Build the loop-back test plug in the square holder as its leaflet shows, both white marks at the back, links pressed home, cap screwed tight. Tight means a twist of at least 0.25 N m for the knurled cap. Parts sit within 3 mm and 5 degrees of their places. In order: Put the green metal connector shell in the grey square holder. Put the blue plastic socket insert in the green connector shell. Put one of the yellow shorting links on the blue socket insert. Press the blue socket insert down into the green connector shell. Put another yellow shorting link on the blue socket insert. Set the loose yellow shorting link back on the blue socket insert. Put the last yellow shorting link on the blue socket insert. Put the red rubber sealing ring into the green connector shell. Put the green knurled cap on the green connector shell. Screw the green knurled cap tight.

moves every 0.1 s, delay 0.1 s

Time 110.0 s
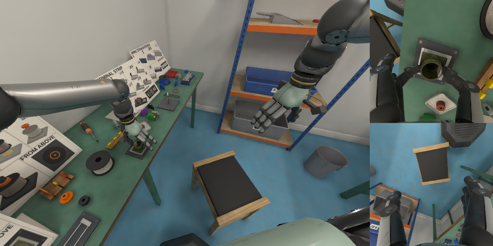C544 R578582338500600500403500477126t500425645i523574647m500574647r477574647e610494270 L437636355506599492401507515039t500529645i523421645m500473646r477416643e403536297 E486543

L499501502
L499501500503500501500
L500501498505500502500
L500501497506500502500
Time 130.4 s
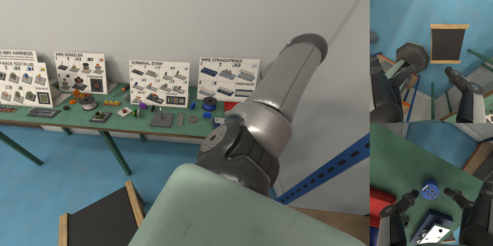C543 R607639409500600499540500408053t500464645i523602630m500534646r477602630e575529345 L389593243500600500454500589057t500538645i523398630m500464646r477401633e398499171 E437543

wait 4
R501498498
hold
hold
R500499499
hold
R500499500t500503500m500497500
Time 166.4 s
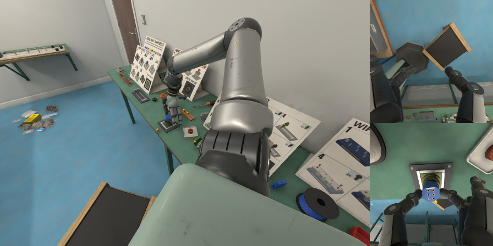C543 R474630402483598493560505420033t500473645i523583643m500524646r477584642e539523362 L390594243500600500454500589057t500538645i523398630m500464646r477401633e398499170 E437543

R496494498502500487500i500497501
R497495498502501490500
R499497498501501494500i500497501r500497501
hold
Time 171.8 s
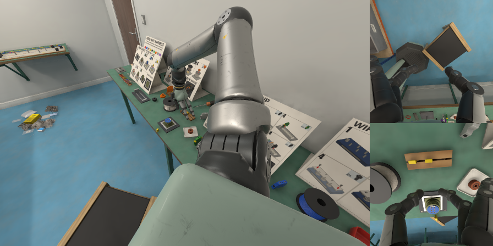C543 R492627416500600499560499420028t500475645i523599632m500521646r477603629e531517361 L390594243500600500454500589057t500538645i523398630m500464646r477401633e398499170 E437543

R526496518501500500500t500505499i500502498m500493498r500497503
R514497509t500501500i500504496m500499500r500499501
Rt500502499m500497499
Rt500506499i500503498m500492498r500499501
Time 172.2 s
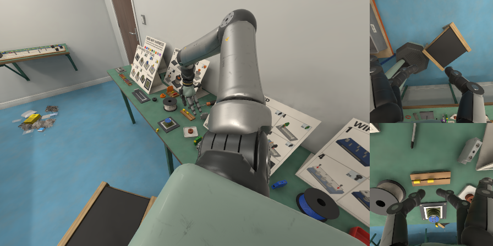C543 R501626423500600499560500420022t500478644i523598633m500518646r477601631e534518361 L390594242500600500454500589057t500538645i523398630m500464646r477401633e398499170 E437543

Rt500500501i500505496m500500501r500501499
R501500498t500503499i500503497m500496499r500500499
R502507499t500498501i500503497m500505502r500502498
R502514499r500503497
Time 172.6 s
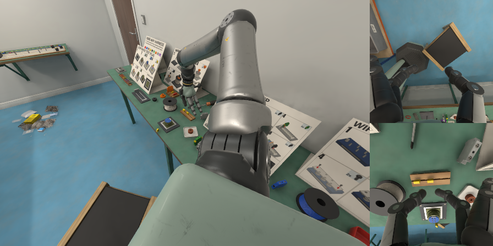C543 R501627423500600500560500420017t500481644i523600631m500515645r477600632e534518361 L390594243500600500454500589057t500538645i523398630m500464646r477401633e398499170 E437543

R502518499i500503498
R502519499
R501517499i500503497
R500513498m500501500
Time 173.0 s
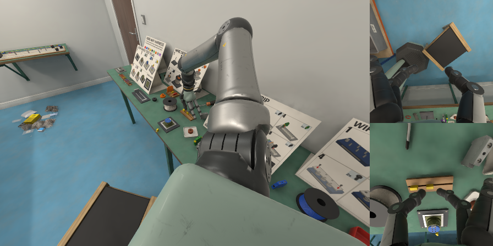C543 R502635423500600499560499420022t500479645i523601630m500519647r477600631e533523363 L390594243500600500454500589057t500538645i523398630m500464646r477401633e398499170 E437543

R501508498
R501505498
hold
hold
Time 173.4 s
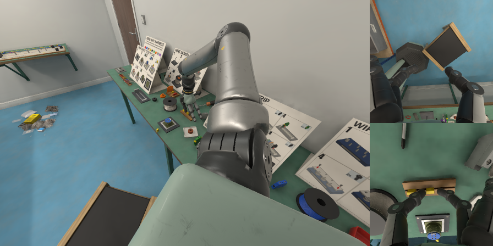C543 R502639423500600499560500420023t500479645i523603629m500519647r477600631e533525364 L390594242500600500454500589057t500538645i523398630m500464646r477401633e398499170 E437543

hold
Rt500504500m500496500r500503498
Rt500505500m500495500
R500499499t500505500m500495500
Rt500505500m500495500
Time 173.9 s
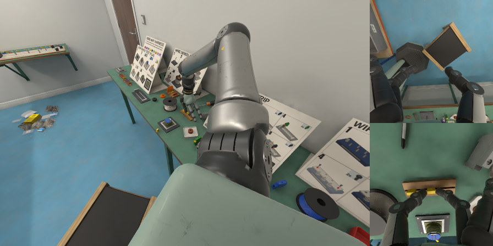C543 R502639423500600500560500420017t500482645i523603629m500516647r477602630e533525364 L390594242500600500454500589057t500538645i523398630m500464646r477401633e398499170 E437543

Rt500503499i500499501m500494498r500499501
Rt500506497i500495505m500488495r500494505
Rt500509495i500494505m500483492
Ri500494505m500484493r500494505
Rt500511496i500494505m500484493r500494505
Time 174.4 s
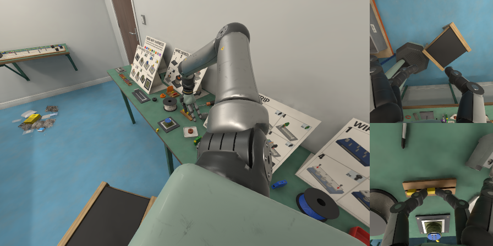C543 R502639423500600500560500420013t500483645i523599632m500514646r477598633e533526364 L390594243500600500454500589057t500538645i523398630m500464646r477401633e398499170 E437543

Ri500494505m500484494r500493505
Ri500493505r500493505
Rr500494504
Rr500493504
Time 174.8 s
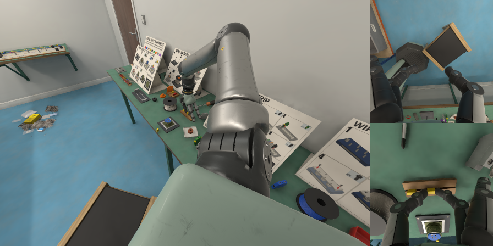C543 R502639423500600500560500420013t500484644i523592638m500514646r477591638e533526364 L390594242500600500454500589057t500538645i523398630m500464646r477401633e398499170 E437543

R501494499i500496503
R501486499i500495503m500483493
R497481496i500496502r500496502
R491481492i500499500r500496502
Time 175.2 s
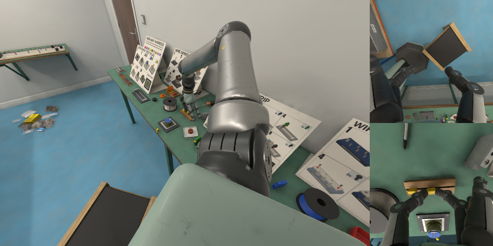C543 R502637423500600500560500420013t500484644i523587641m500515647r477585642e533524364 L390594242500600500454500589057t500538645i523398630m500464646r477401633e398499170 E437543

R483483485i500499500r500496502
R473485478i500497502r500496502
R466487473499500499500
R462487470i500496502
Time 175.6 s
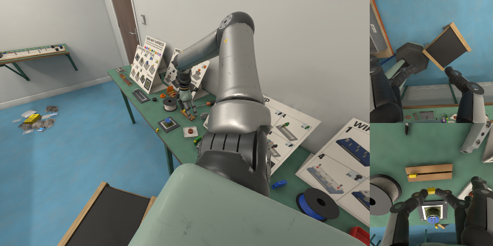C543 R495630417500600500560500420013t500484644i523584642m500514647r477580644e533519362 L390594242500600500454500589057t500538645i523398630m500464646r477401633e398499170 E437543

R463487470i500499500
R464488472499499500500
R468492475t500510497i500499500r500499500
R475496480499500500500
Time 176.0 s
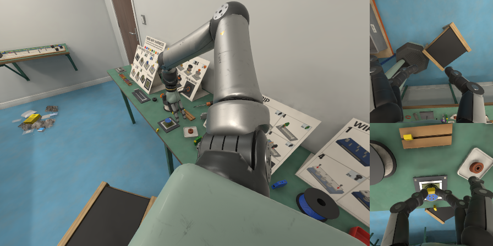C543 R478625405501600499560498420013t500484644i523581644m500514647r477579645e526514360 L390594243500600500454500589057t500538645i523398630m500464646r477401633e398499171 E437543

R484502487i500497501
R493510494
R499512497
R501507498
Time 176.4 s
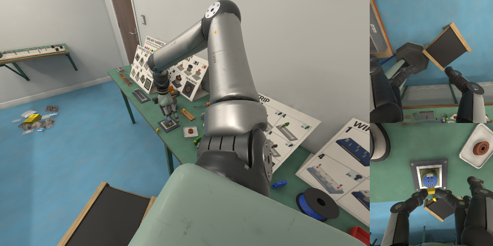C543 R470626400501600498560497420013t500484645i523579645m500514647r477578645e522514361 L390594243500600500454500589057t500538645i523398630m500464646r477401633e398499171 E437543

hold
hold
hold
hold
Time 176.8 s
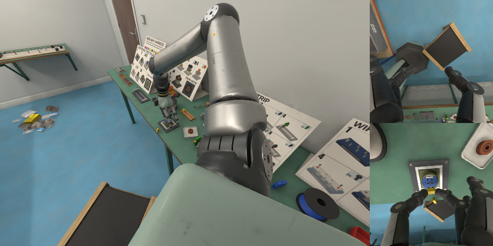C543 R470629399501600498560498420013t500484645i523578645m500514647r477578645e521515361 L390594243500600500454500589057t500538645i523398630m500464646r477401633e398499171 E437543

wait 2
R499501499500501500500
R497503499
R497503499500501500500
R499502499
